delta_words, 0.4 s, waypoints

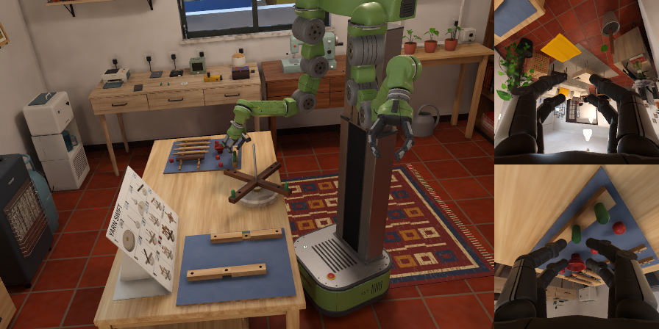R -143 953 1852, -30 90 31, -72 0 -69, 28, tips 18 -22 146, 18 22 147, -18 22 146, -18 -22 147. L 340 570 1011, -30 70 -65, 91 0 -42, 37, tips 19 27 146, 18 -26 146, -18 -26 146, -18 26 147. Base. Camera 1032, -4 50 87, 100 7 0

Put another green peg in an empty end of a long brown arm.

R down 20 away 1 tipaway 0 open 1t500500500i500500500m500500499r500500500 L right 0 open 1t500499500i500500500m500501500r500500500 B500500500
